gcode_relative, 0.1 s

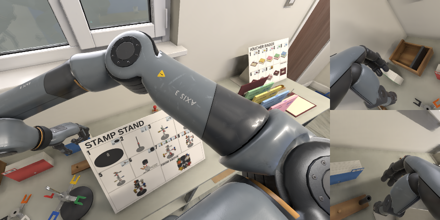R 516 116 166, -1 0 -100, 61 -79 0, 47, tips 16 15 124, 26 78 125, 6 78 125, -13 40 67. L 468 425 275, 0 -1 -100, -50 -86 0, 47, tips 17 -15 123, 26 -78 125, 6 -79 125, -13 -40 67. Base. Camera 121 -40 621, 61 -35 -72, -49 -87 0

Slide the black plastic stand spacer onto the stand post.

T1 G91 G1 X0.7 Y-2.3 Z-11.7 A0.0 B0.0 C0.0 S46.8
T2 G91 G1 X0.0 Y0.0 Z0.0 A0.0 B0.0 C0.0 S47.3
